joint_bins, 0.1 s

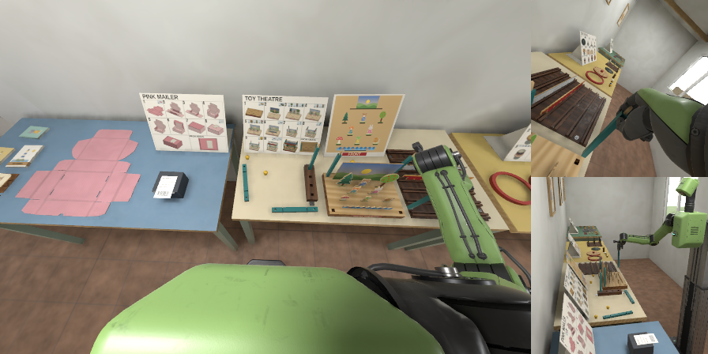R joints 5 51 97 -104 88, 405 -576 1065, -3 -23 -97, -7 -97 23, 14, tips 20 62 114, 22 84 126, 4 98 125, -9 33 67. Torso joints 868. Base. Camera 117 2 1607, 51 2 -86, 3 -100 0

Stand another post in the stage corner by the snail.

128 128 128 128 128 0 128 128 128 128 128 128 128 128 128 128 128 128 124 128 128 128
